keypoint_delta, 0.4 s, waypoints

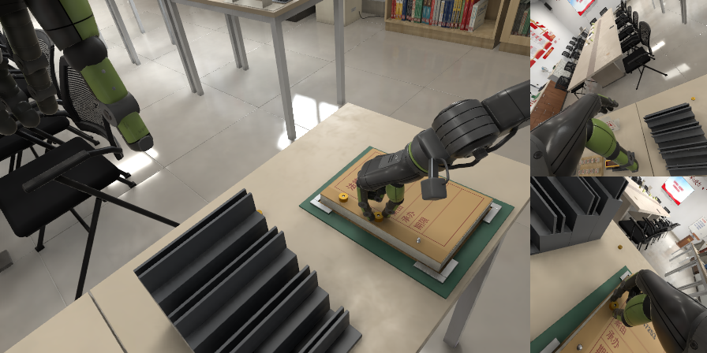R 122 519 447, 0 100 1, -89 0 46, 1, tips 8 35 125, 24 56 126, 6 45 70, -10 41 62, -21 40 56. L -151 117 218, 0 100 0, 84 0 -54, 96, tips 15 12 123, 21 -106 124, 4 -106 125, -13 -107 122, -28 -104 102. Camera 567, -11 66 74, 99 16 0

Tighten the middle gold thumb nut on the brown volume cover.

R500500500496501502504501498t512515494i496487494m500500499r500500500l500501500 L500500500500500500500500500
